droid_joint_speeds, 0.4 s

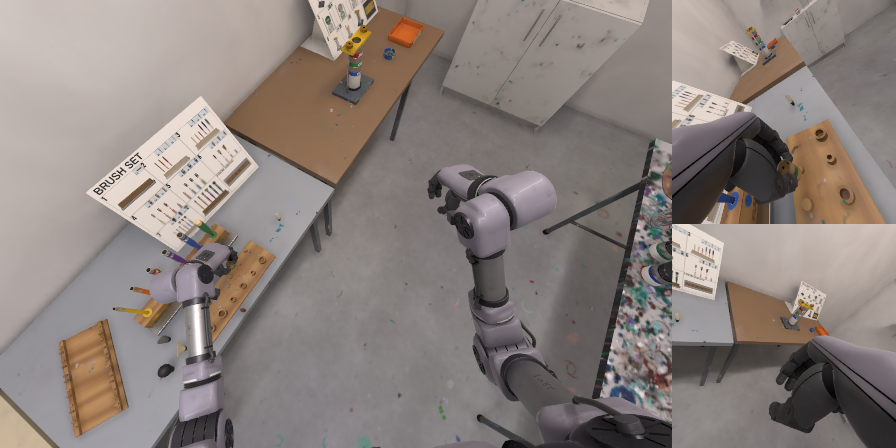R joints 6 17 135 15 -102 12, 440 -311 1120, 0 1 -100, 100 0 0, 24, tips 15 27 124, 22 66 125, 5 66 125, -11 40 66, -27 38 60. L joints 4 7 90 27 -63 -35, 489 257 856, 0 0 -100, -86 52 0, 14, tips 15 -32 124, 22 -61 125, 5 -59 125, -12 -41 58, -27 -38 53. Torso joints 597. Base. Head -14 68. Camera 216 -14 1685, 37 -9 -93, -23 -97 0

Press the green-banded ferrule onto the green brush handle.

[0.00, 0.00, 0.00, 0.00, 0.00, 0.00, 0.75, 0.000, 0.000, 0.000, 0.000, 0.000, 0.000, 0.000, 0.000, 0.000, 0.000, 0.000, 0.000, 0.000, 0.000, 0.000, 0.38, 0.24, 0.06, 0.41, -0.54, -0.21, 1.00, 0.000, -0.008, -0.002, 0.000, 0.005, -0.001, 0.000, 0.004, -0.001, 0.000, -0.003, -0.004, 0.000, -0.002, -0.002, 0.000, 0.000, 0.000, 0.000, 0.00, 0.00]
